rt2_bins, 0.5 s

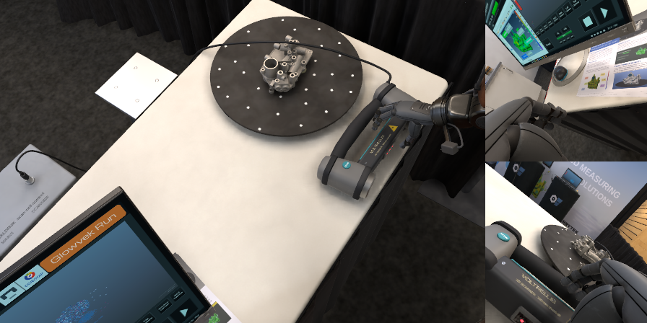R 115 -583 837, 32 2 -95, 67 -71 21, 58, tips 13 3 105, 18 74 105, 3 75 105, -11 74 102. L 425 -58 913, 0 0 -100, -100 0 0, 81, tips 13 10 103, 18 -89 104, 3 -89 105, -11 -90 102. Camera 450 -96 1715, 0 -48 -88, -99 15 -8

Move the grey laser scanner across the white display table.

0 108 126 190 128 128 128 71 128 128 128 128 128 128 128 128 128 128 128 128 128 128 128 128 128 128 0 128 128 128 128 128 128 128 128 128 128 128 128
